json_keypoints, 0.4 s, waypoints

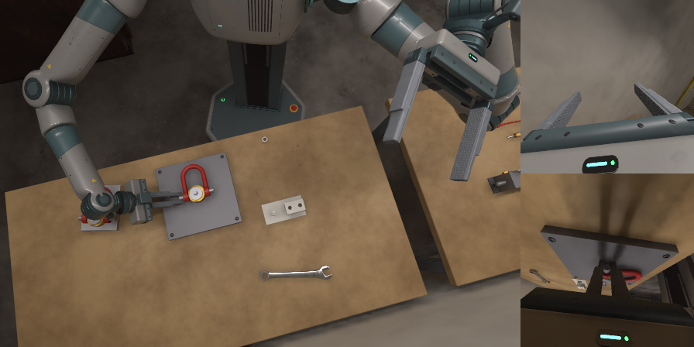R 576 -175 899, -25 62 -74, -93 -37 0, 16. L 533 342 1518, 97 -23 -7, -19 -90 40, 128. Camera 694 118 1976, -22 -3 -98, -13 99 0
{"right": {"points": [606.3, -249.8, 987.9, 592.7, -168.5, 898.9, 559.3, -181.9, 899.0]}, "left": {"points": [416.5, 370.0, 1526.9, 519.1, 275.6, 1547.9, 546.6, 408.4, 1488.6]}}

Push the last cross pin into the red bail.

{"right": {"points": [605.7, -247.8, 988.0, 584.8, -169.4, 899.0, 566.0, -176.9, 899.1]}, "left": {"points": [416.5, 370.0, 1526.8, 519.1, 275.7, 1547.9, 546.6, 408.5, 1488.6]}}
